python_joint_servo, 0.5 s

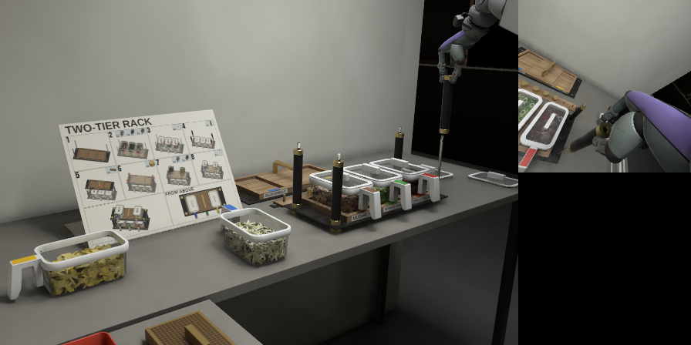R joints 2 107 96 7 -70 -11, 712 8 1156, 0 0 -100, 99 14 0, 17, tips 15 29 122, 24 61 123, 6 63 123, -8 29 64, -17 31 57. Torso joints 692. Base. Camera -539 804 1274, 94 -20 -27, -21 -98 0
arm.servo_j([0.042, 1.860, 0.096, 0.117, -1.219, -0.183])
arm.gripper.move(0.017)
arm.move_thumb(0.015, 0.029, 0.122)
arm.move_index(0.024, 0.061, 0.123)
arm.move_middle(0.006, 0.063, 0.123)
arm.move_ring(-0.008, 0.029, 0.064)
arm.move_little(-0.017, 0.031, 0.057)
torso.move(0.692)
base.move(0.000, 0.000, 0.000)

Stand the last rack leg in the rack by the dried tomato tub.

arm.servo_j([0.044, 1.830, 0.091, 0.131, -1.187, -0.187])
arm.gripper.move(0.003)
arm.move_thumb(0.016, 0.040, 0.119)
arm.move_index(0.023, 0.057, 0.122)
arm.move_middle(0.006, 0.056, 0.120)
arm.move_ring(-0.009, 0.029, 0.062)
arm.move_little(-0.016, 0.031, 0.057)
